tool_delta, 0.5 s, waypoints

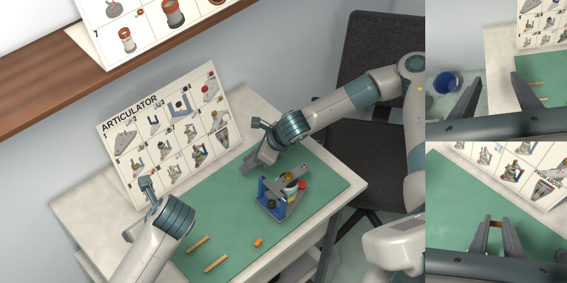R 72 1409 1074, -47 87 18, 37 0 93, 23. L -189 1179 720, -37 83 42, 75 0 66, 60. Camera 1522, -1 77 64, 100 2 0

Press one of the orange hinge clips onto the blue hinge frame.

R484472432477500539487 L500500500500500500500
